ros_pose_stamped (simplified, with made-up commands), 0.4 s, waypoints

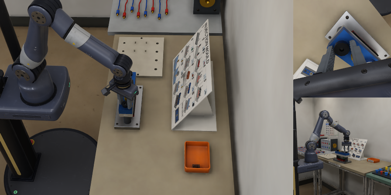R 471 -106 139, 0 0 -100, -87 50 0, 34. Base. Camera 698 -1220 1523, -8 64 -77, 100 8 -4
pose: {position: {x: 0.4711, y: -0.1064, z: 0.1391}, orientation: {x: 0.500, y: -0.866, z: 0.001, w: 0.002}}
gripper: {position: 0.0339}
base: {forward: 0.0000, left: 0.0000, turn_left: 0.000}

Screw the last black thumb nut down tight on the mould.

pose: {position: {x: 0.4713, y: -0.1066, z: 0.1391}, orientation: {x: 0.827, y: -0.562, z: 0.000, w: 0.002}}
